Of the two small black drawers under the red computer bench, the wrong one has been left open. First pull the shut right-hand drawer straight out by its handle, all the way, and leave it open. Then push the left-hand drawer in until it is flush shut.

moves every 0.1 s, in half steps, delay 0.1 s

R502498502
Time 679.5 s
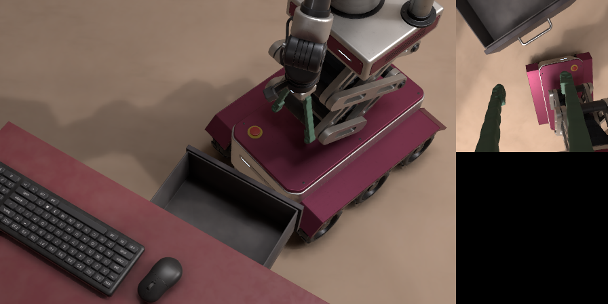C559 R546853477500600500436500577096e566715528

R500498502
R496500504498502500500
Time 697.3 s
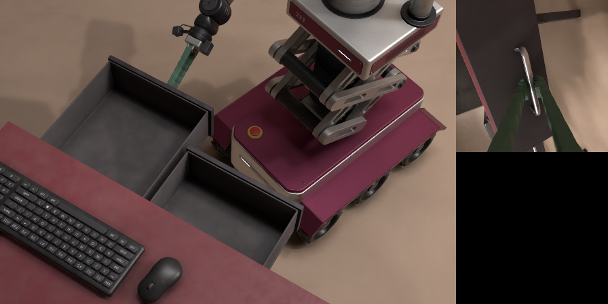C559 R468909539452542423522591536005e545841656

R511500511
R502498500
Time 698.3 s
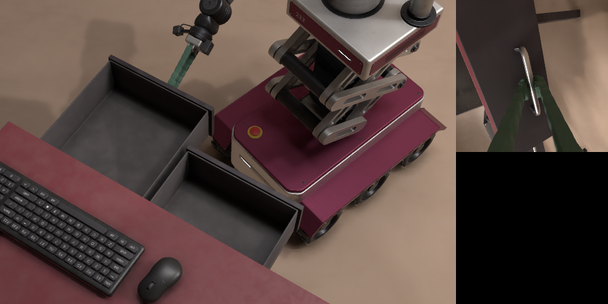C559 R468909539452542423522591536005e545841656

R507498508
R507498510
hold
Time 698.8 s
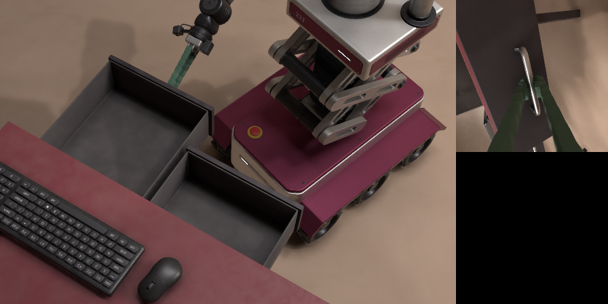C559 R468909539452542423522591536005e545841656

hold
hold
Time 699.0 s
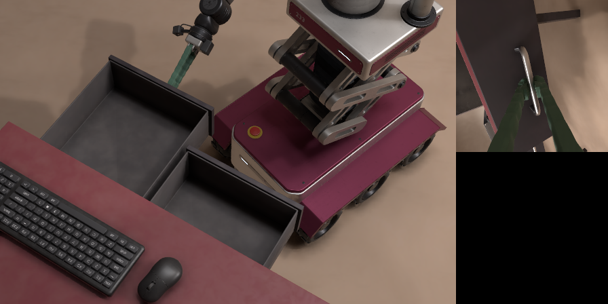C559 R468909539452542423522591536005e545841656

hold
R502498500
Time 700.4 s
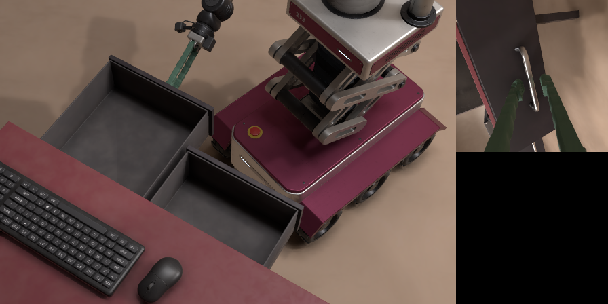C559 R470908542452542423522591536030e547840658

R515486523
R515486521
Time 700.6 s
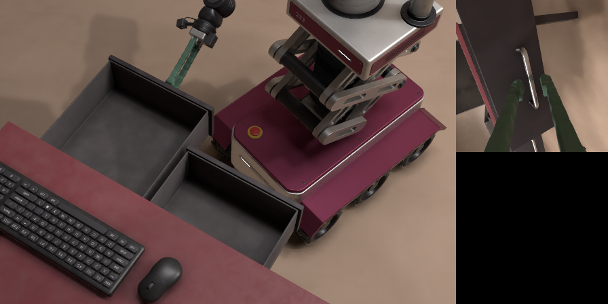C559 R471907545452542423522591536030e549839659

R509492513
hold
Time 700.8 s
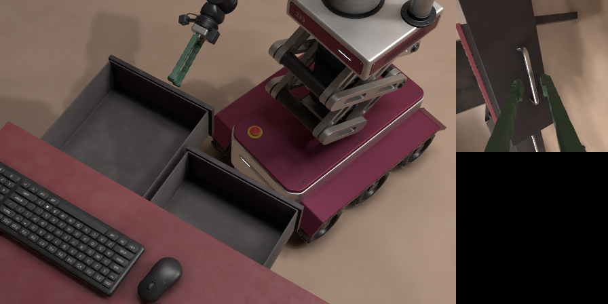C559 R472906547452542423522591536030e551837661

hold
hold
hold
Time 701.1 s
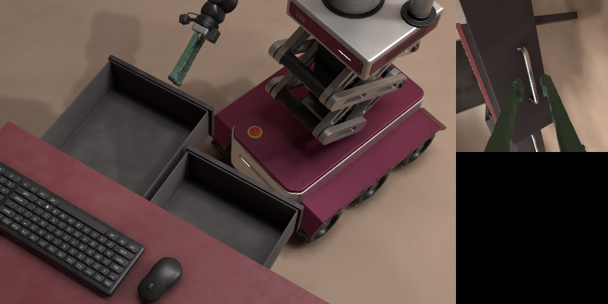C559 R472905547452542423522591536030e552837661

hold
R500500502
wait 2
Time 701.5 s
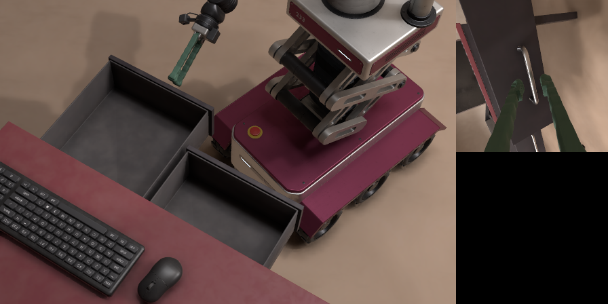C559 R472906547452542423522591536030e552837661

R504496502500500500497
R512482503502500498500
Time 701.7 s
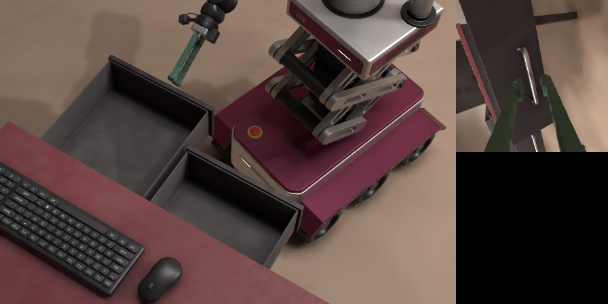C559 R472906547453542423522591536030e552837661

R520466501506500496496
R522456495508500497500
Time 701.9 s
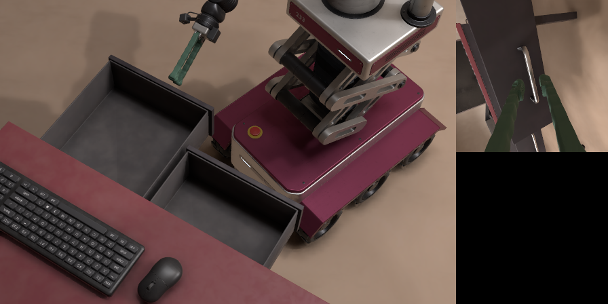C559 R473904547453543423523590537027e551835662

R523452489508500495495
R525446482510500493500
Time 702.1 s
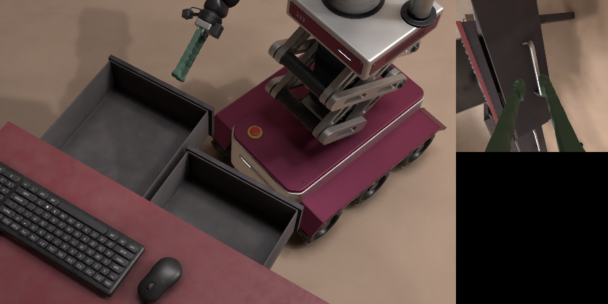C559 R475900546453546425524589540023e548827663

R528444470512500493496
R533448460510498493500
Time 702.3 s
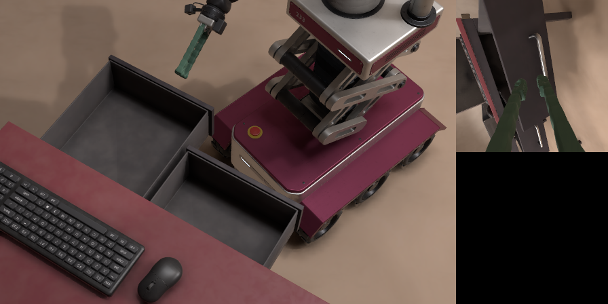C559 R478894544454550427526586543018e542816663

R537450454510498493495
R541454449510500493500
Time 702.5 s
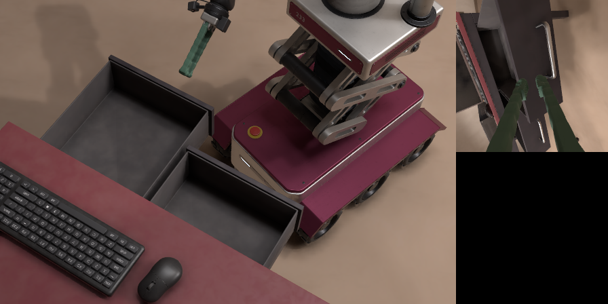C559 R481888540456555429529584547015e535806659

R542460443510500493500
R544468439510498493500
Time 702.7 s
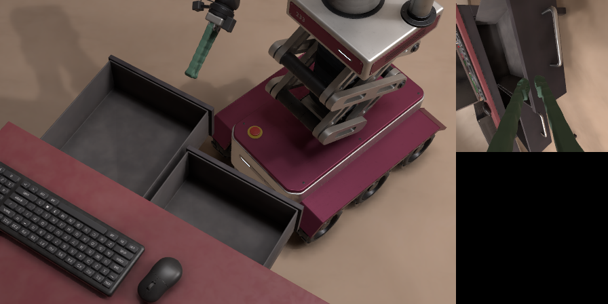C559 R486883534458559431531581550009e528797654

R548472433510498493491
R555482429512500493500e407470388
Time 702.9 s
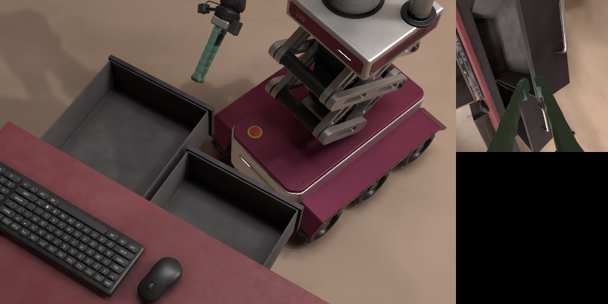C559 R490879528460563434533578554009e520790646

R557490429512500493500e410480376
R553498427510498493500e416484366
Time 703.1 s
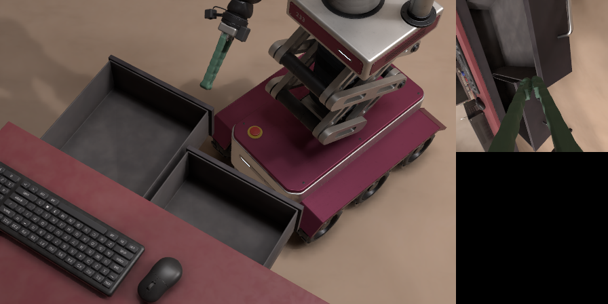C559 R496877520461567437535574557000e512786636

R538500442508498493500e439488388
R518502473
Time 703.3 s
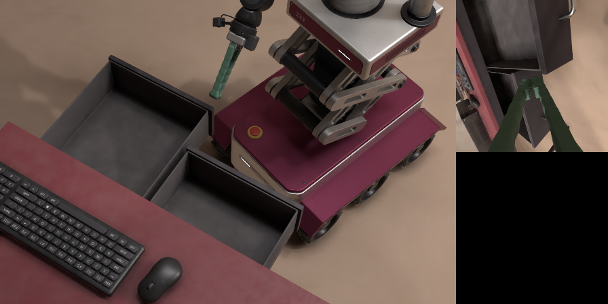C559 R503877510464571440537570561000e501784619

hold
R502498502
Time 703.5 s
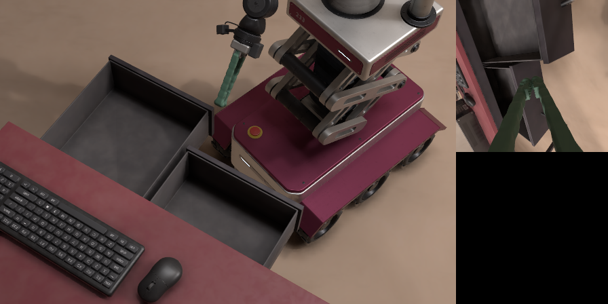C559 R504877509465573441538569562000e501784618

hold
hold
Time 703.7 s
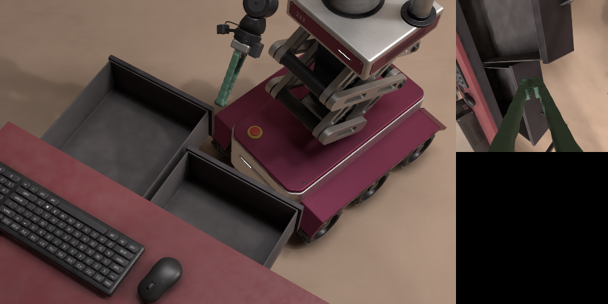C559 R504877509465573441538569562000e501784618

R504500496
R507502486
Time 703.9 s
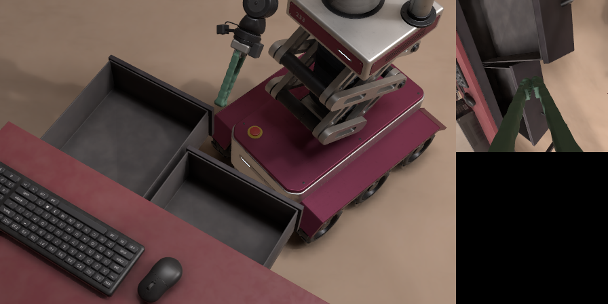C559 R504877509465573441538569562000e501784618

R512506471
R519510457
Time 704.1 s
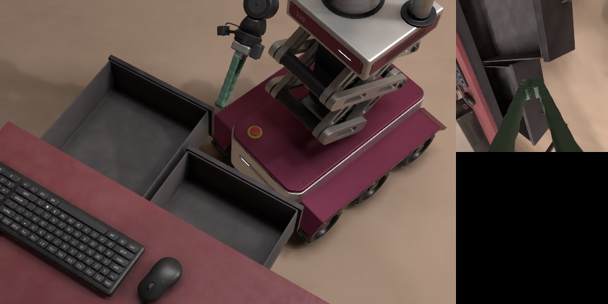C559 R505878506465572441538569562000e499786614

R532516442502500500500
R542522433e459550389
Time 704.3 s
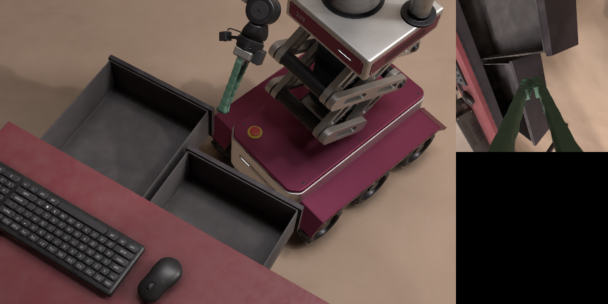C559 R506879502465572441538569562000e497787610

R549528427e465562382
R549534429e475566382
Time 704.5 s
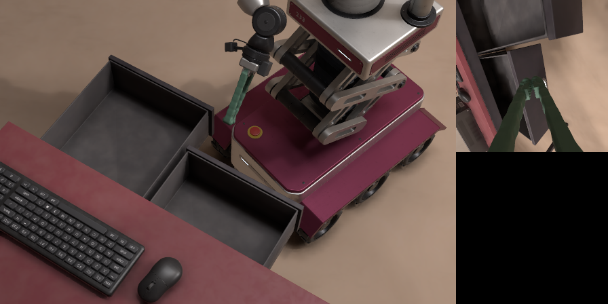C559 R511881495465573441538568563000e493792599

R546538433502500500500e485564391
R542536439e494558403
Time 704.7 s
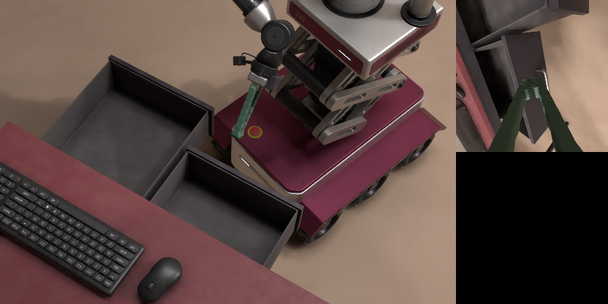C559 R516885487465573441538568563000e491800587

R533536448
R525536457
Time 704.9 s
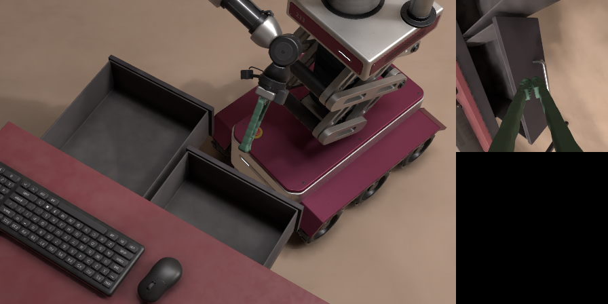C559 R520889480465574442538568563000e490806577

R514530467
R506522474502500498500
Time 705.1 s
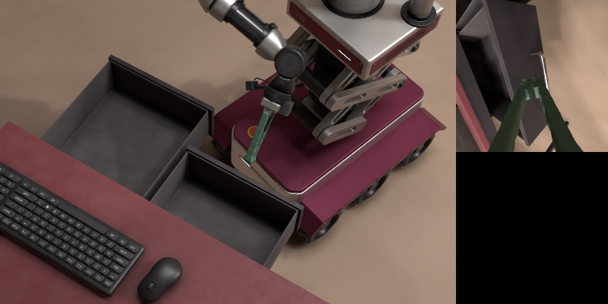C559 R523893475465574442538568563000e490811570

R501512484
R499506492500500500500
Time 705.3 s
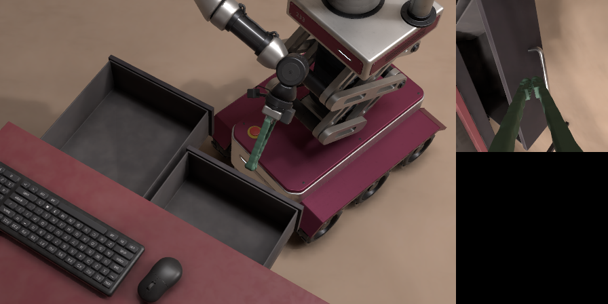C559 R523896472465574443538567564000e491813566

R500502498
hold
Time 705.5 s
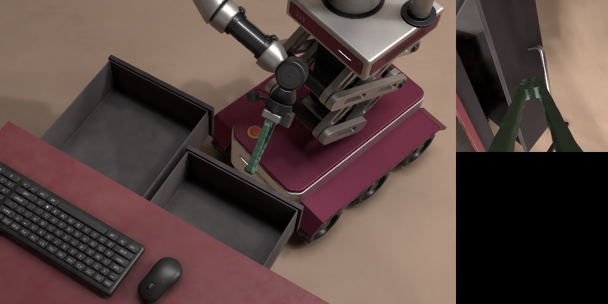C559 R523897471466574443538567564000e491813565

hold
R500498500
R498500498
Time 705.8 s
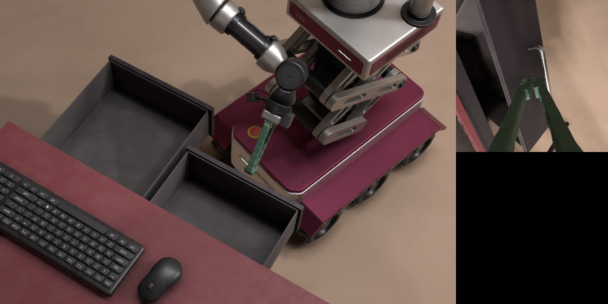C559 R523897471466574443538567564000e491813565

R496500494
R499498492
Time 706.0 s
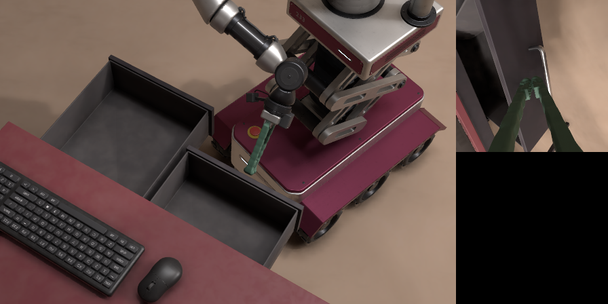C559 R523897470466574443538567564000e491813565

R497498490
R495500488e500504494
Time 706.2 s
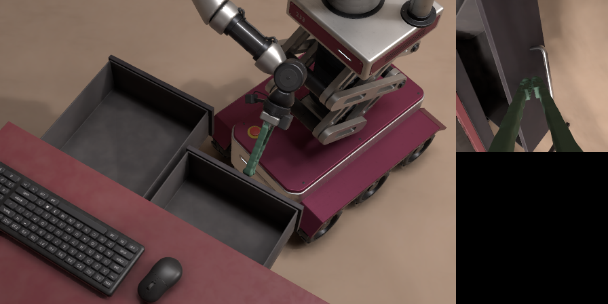C559 R522897469466574443538567564000e491813564

R493500486
R491500483
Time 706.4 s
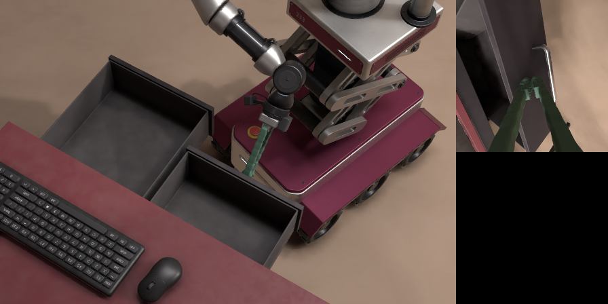C559 R521897468466574443538567564000e491813563

R489498479
R488498475
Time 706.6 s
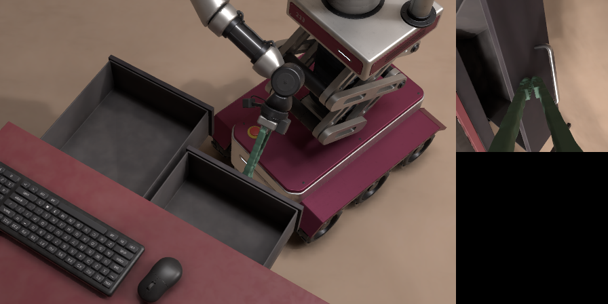C559 R520897466466574443538567564000e491813563

R486498473
R484500473
